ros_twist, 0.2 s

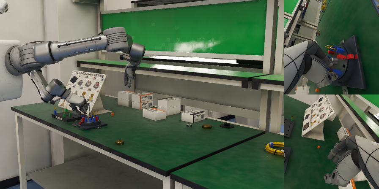R 661 -396 242, -5 8 -100, 75 66 2, 40, tips 14 23 134, 26 79 135, 7 79 135, -11 43 71. L 511 -172 61, 50 1 -87, -18 98 -9, 0, tips 17 -38 133, 18 -60 135, 7 -49 68, -11 -46 60. Base. Camera -944 -1372 515, 86 47 -18, 48 -88 0

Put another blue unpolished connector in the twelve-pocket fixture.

right_twist: {linear: {x: 0.000, y: 0.000, z: 0.000}, angular: {x: 0.00, y: 0.00, z: 0.00}}
right_gripper: {position: 0.040}
right_thumb: {thumb_x: 0.000, thumb_y: 0.000, thumb_z: 0.000}
right_index: {index_x: 0.000, index_y: 0.000, index_z: 0.000}
right_middle: {middle_x: 0.000, middle_y: 0.000, middle_z: 0.000}
right_ring: {ring_x: 0.000, ring_y: 0.000, ring_z: 0.000}
left_twist: {linear: {x: 0.004, y: 0.002, z: -0.017}, angular: {x: 0.00, y: 0.00, z: 0.00}}
left_gripper: {position: 0.000}
left_thumb: {thumb_x: 0.000, thumb_y: 0.000, thumb_z: 0.000}
left_index: {index_x: 0.000, index_y: 0.000, index_z: 0.000}
left_middle: {middle_x: 0.000, middle_y: 0.000, middle_z: 0.000}
left_ring: {ring_x: 0.000, ring_y: 0.000, ring_z: 0.000}
cmd_vel: {linear: {x: 0.000, y: 0.000}, angular: {z: 0.00}}
